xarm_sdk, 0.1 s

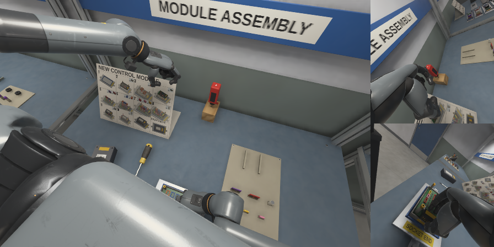R 195 65 912, -2 4 -100, -15 99 5, 30, tips 16 24 123, 26 70 125, 6 70 125, -13 41 65. L 488 329 1193, 0 0 -100, -76 65 0, 16, tips 18 -24 108, 26 -69 109, 6 -44 75, -13 -40 67. Base. Head 29 56. Camera 113 35 1619, 49 27 -83, 48 -88 0
right.set_servo_cartesian([195.3, 65.1, 911.6, 177.4, -0.6, -171.1])
right.set_gripper_position(264)
right.move_thumb(16.3, 23.7, 123.5)
right.move_index(25.6, 70.0, 124.6)
right.move_middle(5.6, 70.1, 124.7)
right.move_ring(-13.2, 40.8, 64.6)
left.set_servo_cartesian([487.5, 329.3, 1193.1, 179.9, -0.3, -130.3])
left.set_gripper_position(145)
left.move_thumb(17.7, -23.7, 107.7)
left.move_index(26.0, -69.2, 109.2)
left.move_middle(5.6, -43.9, 74.7)
left.move_ring(-13.1, -40.3, 66.9)
base.move(0.0, 0.0, 0.0)
head.move(28.9, 55.7)

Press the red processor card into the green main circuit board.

right.set_servo_cartesian([195.3, 65.1, 911.7, 177.4, -0.6, -171.1])
right.move_thumb(16.3, 23.8, 123.5)
right.move_index(26.1, 70.4, 124.6)
right.move_middle(5.6, 70.2, 124.7)
right.move_ring(-13.3, 40.6, 66.3)
left.set_gripper_position(146)
left.move_thumb(17.8, -23.3, 107.7)
left.move_index(25.6, -68.6, 109.6)
left.move_middle(5.6, -43.9, 74.8)
left.move_ring(-13.1, -40.2, 67.0)
base.move(-0.2, 0.0, 0.0)
head.move(28.8, 55.7)
